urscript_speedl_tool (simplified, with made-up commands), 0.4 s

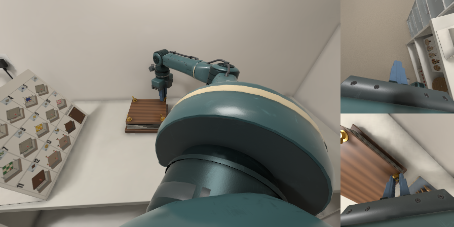R -37 441 652, 0 100 0, 58 0 82, 12. L -469 318 -138, -33 93 17, 44 0 90, 0. Base. Head -64 40. Camera 521, 0 64 77, 100 0 0

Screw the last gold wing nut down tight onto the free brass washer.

right: speedl(in_tool([0.000, 0.000, 0.000, 0.00, 0.00, 0.11]), a=5)
right: rq_move(254)
left: speedl(in_tool([0.000, 0.000, 0.000, 0.00, 0.00, 0.00]), a=5)
left: rq_move(255)
set_base([0.000, 0.000, 0.000])
set_head([0.00, 0.00])
